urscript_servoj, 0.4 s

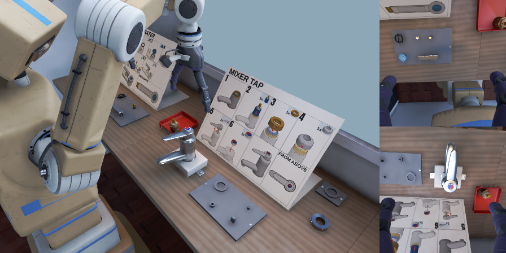R joints 161 6 -143 79 -79 72 45, 385 -237 291, 0 0 -100, 0 100 0, 126, tips 0 -75 146, 0 74 147. L joints 154 1 -126 75 -84 66 -123, 382 148 271, 0 0 -100, 0 -100 0, 126, tips 0 75 146, 0 -74 147. Torso joints 381. Base. Camera -17 -727 677, 50 61 -62, 77 -64 0
servoj([2.8154, 0.1104, -2.4933, 1.3739, -1.3816, 1.2516, 0.7812]) # right
rq_move(0) # right
set_thumb([0.000, -0.075, 0.146]) # right
set_index([0.000, 0.074, 0.147]) # right
servoj([2.6916, 0.0164, -2.1919, 1.3152, -1.4605, 1.1471, -2.1409]) # left
rq_move(0) # left
set_thumb([0.000, 0.075, 0.146]) # left
set_index([0.000, -0.074, 0.147]) # left
set_torso([0.381])
set_base([0.000, 0.000, 0.0000])

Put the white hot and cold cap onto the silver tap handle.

halt
